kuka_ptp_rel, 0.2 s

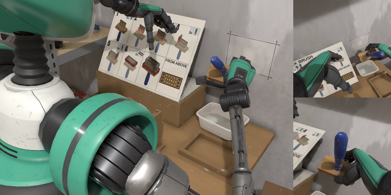R joints 35 43 -22 111 26 -28 42, 639 -162 243, 67 45 -59, 67 0 75, 54, tips 16 9 125, 21 78 126, 4 79 125, -12 78 121, -28 79 110. L joints 106 44 -70 113 66 -76 75, 529 35 357, 18 -35 -92, -98 1 -20, 96, tips 15 12 123, 21 -104 125, 4 -106 126, -12 -107 122, -28 -105 102. Torso joints 230. Base. Camera -203 -494 692, 66 54 -53, 63 -78 -1

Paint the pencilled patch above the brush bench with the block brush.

R: PTP_REL {A1 -1.93, A2 -2.75, A3 1.59, A4 -1.36, A5 -4.70, A6 6.87, A7 -1.41}
R: GRIP(39.6)
